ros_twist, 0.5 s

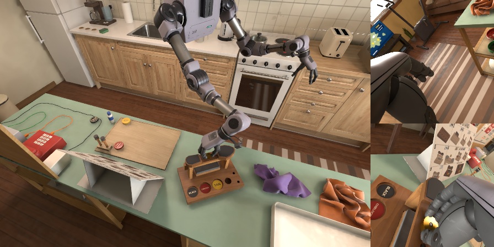R 556 -406 166, 0 0 -100, -57 -82 0, 18, tips 15 30 124, 22 63 125, 5 63 125, -12 43 56, -28 40 51. L 592 425 256, 0 0 -100, -100 0 0, 96, tips 15 12 123, 26 -105 124, 5 -106 125, -16 -106 122, -40 -102 103. Base. Camera 848 -807 892, -52 45 -72, 66 75 -1

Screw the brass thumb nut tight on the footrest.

right_twist: {linear: {x: 0.002, y: -0.001, z: 0.016}, angular: {x: 0.02, y: 0.00, z: 1.62}}
right_gripper: {position: 0.021}
right_thumb: {thumb_x: -0.009, thumb_y: -0.062, thumb_z: 0.025}
right_index: {index_x: 0.002, index_y: 0.032, index_z: 0.011}
right_middle: {middle_x: 0.000, middle_y: 0.032, middle_z: 0.014}
right_ring: {ring_x: 0.000, ring_y: 0.000, ring_z: 0.000}
right_little: {little_x: 0.000, little_y: 0.000, little_z: 0.000}
left_twist: {linear: {x: 0.000, y: 0.000, z: 0.000}, angular: {x: 0.00, y: 0.00, z: 0.00}}
left_gripper: {position: 0.096}
left_thumb: {thumb_x: 0.000, thumb_y: 0.000, thumb_z: 0.000}
left_index: {index_x: 0.000, index_y: 0.000, index_z: 0.000}
left_middle: {middle_x: 0.000, middle_y: 0.000, middle_z: 0.000}
left_ring: {ring_x: 0.000, ring_y: 0.000, ring_z: 0.000}
left_little: {little_x: 0.000, little_y: 0.000, little_z: 0.000}
cmd_vel: {linear: {x: 0.000, y: 0.000}, angular: {z: 0.000}}
